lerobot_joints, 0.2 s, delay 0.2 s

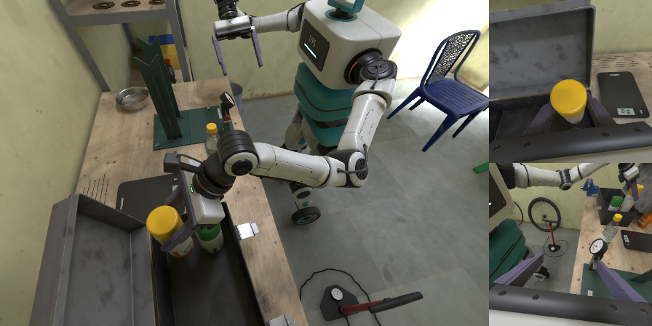R joints 64 39 -37 112 -70 89 -23, 384 -45 238, -12 74 -67, 99 9 -7, 128. L joints 66 49 -29 69 -130 80 8, 682 505 199, 66 9 -75, 13 -99 0, 65. Torso joints 391. Camera 554 710 673, -14 -58 -80, -97 22 1
{"right_j1.pos": 64.3, "right_j2.pos": 39.0, "right_j3.pos": -37.2, "right_j4.pos": 111.6, "right_j5.pos": -70.4, "right_j6.pos": 88.7, "right_j7.pos": -23.4, "right_grip.pos": 100, "left_j1.pos": 66.4, "left_j2.pos": 49.3, "left_j3.pos": -28.8, "left_j4.pos": 68.5, "left_j5.pos": -130.1, "left_j6.pos": 79.9, "left_j7.pos": 7.6, "left_grip.pos": 51, "t1.pos": 390.6}

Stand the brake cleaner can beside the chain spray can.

{"right_j1.pos": 64.3, "right_j2.pos": 39.1, "right_j3.pos": -37.2, "right_j4.pos": 111.6, "right_j5.pos": -70.3, "right_j6.pos": 88.7, "right_j7.pos": -23.4, "right_grip.pos": 100, "left_j1.pos": 57.8, "left_j2.pos": 50.6, "left_j3.pos": -28.7, "left_j4.pos": 70.8, "left_j5.pos": -129.7, "left_j6.pos": 72.9, "left_j7.pos": 9.4, "left_grip.pos": 40, "t1.pos": 390.7}
